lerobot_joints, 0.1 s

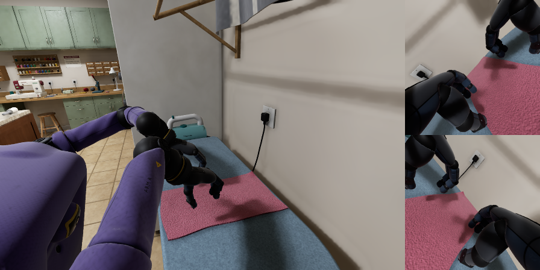R joints 118 33 -83 106 65 -80 61, 613 -97 964, 12 -1 -99, 97 23 12, 46, tips 17 9 105, 26 71 106, 7 71 106. L joints 121 25 -87 102 65 -79 67, 611 48 962, 12 -1 -99, -97 21 -12, 46, tips 17 -9 106, 26 -71 107, 7 -71 107. Torso joints 162. Camera 508 -491 1295, 25 90 -36, 96 -28 -4
{"right_j1.pos": 118.2, "right_j2.pos": 32.9, "right_j3.pos": -83.0, "right_j4.pos": 105.9, "right_j5.pos": 64.8, "right_j6.pos": -79.7, "right_j7.pos": 60.7, "right_grip.pos": 55, "right_thumb_x.pos": 16.7, "right_thumb_y.pos": 9.5, "right_thumb_z.pos": 105.5, "right_index_x.pos": 26.3, "right_index_y.pos": 70.9, "right_index_z.pos": 106.5, "right_middle_x.pos": 7.2, "right_middle_y.pos": 70.9, "right_middle_z.pos": 106.5, "left_j1.pos": 120.8, "left_j2.pos": 25.1, "left_j3.pos": -86.6, "left_j4.pos": 102.4, "left_j5.pos": 64.6, "left_j6.pos": -79.3, "left_j7.pos": 67.5, "left_grip.pos": 55, "left_thumb_x.pos": 17.0, "left_thumb_y.pos": -9.5, "left_thumb_z.pos": 105.6, "left_index_x.pos": 26.3, "left_index_y.pos": -70.6, "left_index_z.pos": 106.8, "left_middle_x.pos": 7.2, "left_middle_y.pos": -70.6, "left_middle_z.pos": 106.8, "t1.pos": 161.8}

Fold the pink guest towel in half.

{"right_j1.pos": 118.9, "right_j2.pos": 35.4, "right_j3.pos": -82.5, "right_j4.pos": 115.5, "right_j5.pos": 67.4, "right_j6.pos": -84.0, "right_j7.pos": 67.7, "right_grip.pos": 56, "right_thumb_x.pos": 16.7, "right_thumb_y.pos": 9.1, "right_thumb_z.pos": 105.7, "right_index_x.pos": 26.3, "right_index_y.pos": 71.0, "right_index_z.pos": 106.5, "right_middle_x.pos": 7.2, "right_middle_y.pos": 71.0, "right_middle_z.pos": 106.5, "left_j1.pos": 121.4, "left_j2.pos": 27.0, "left_j3.pos": -85.9, "left_j4.pos": 111.8, "left_j5.pos": 67.0, "left_j6.pos": -83.6, "left_j7.pos": 74.1, "left_grip.pos": 56, "left_thumb_x.pos": 17.2, "left_thumb_y.pos": -9.4, "left_thumb_z.pos": 106.3, "left_index_x.pos": 26.3, "left_index_y.pos": -70.6, "left_index_z.pos": 106.8, "left_middle_x.pos": 7.2, "left_middle_y.pos": -70.6, "left_middle_z.pos": 106.8, "t1.pos": 161.4}
